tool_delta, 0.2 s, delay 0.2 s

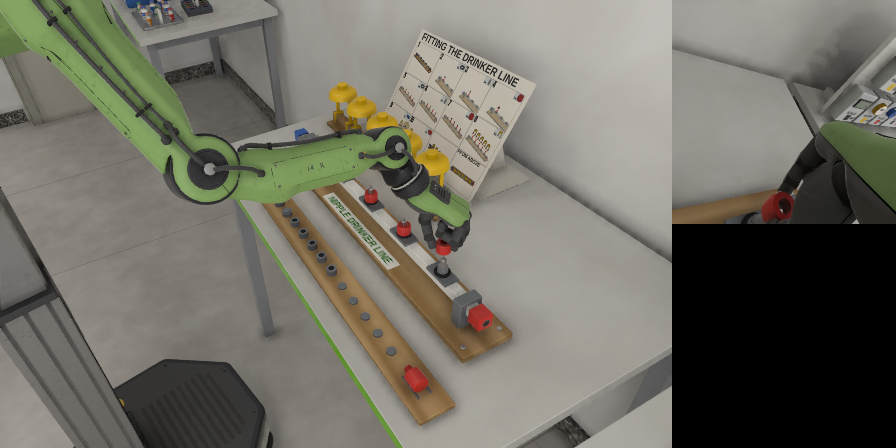R 150 639 713, 0 100 0, 97 0 -26, 12, tips 16 28 124, 16 64 125, 7 45 63, -10 42 56. Base. Camera 786, -4 63 77, 100 7 0

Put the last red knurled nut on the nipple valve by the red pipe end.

R499502507500500499488t501514497i501487496m500500500r500500500 B500500500
